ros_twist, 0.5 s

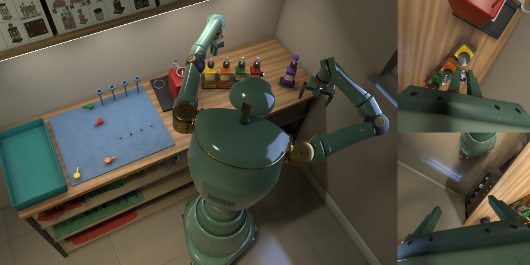R 397 -261 1186, 0 0 -100, 0 100 0, 110. L 657 293 1051, 1 0 -100, 60 80 0, 15. Base. Camera -766 -49 2451, 53 15 -83, 32 -95 4

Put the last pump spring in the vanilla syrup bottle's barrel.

right_twist: {linear: {x: 0.000, y: 0.000, z: 0.000}, angular: {x: 0.00, y: 0.00, z: 0.00}}
right_gripper: {position: 0.110}
left_twist: {linear: {x: -0.012, y: 0.012, z: -0.049}, angular: {x: 0.01, y: 0.03, z: 0.00}}
left_gripper: {position: 0.000}
cmd_vel: {linear: {x: 0.000, y: 0.000}, angular: {z: 0.000}}
